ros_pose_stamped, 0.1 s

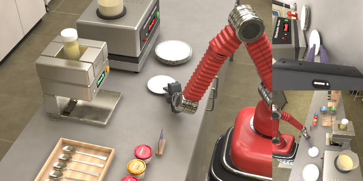R 501 -34 24, 49 -74 -46, -26 38 -89, 18. Camera 123 1417 1288, 26 -72 -64, -95 -30 -5
pose: {position: {x: 0.5008, y: -0.0345, z: 0.0239}, orientation: {x: -0.250, y: 0.818, z: -0.496, w: 0.151}}
gripper: {position: 0.0177}

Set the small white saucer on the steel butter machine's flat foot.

pose: {position: {x: 0.5021, y: -0.0354, z: 0.0248}, orientation: {x: -0.250, y: 0.818, z: -0.496, w: 0.152}}
gripper: {position: 0.0000}
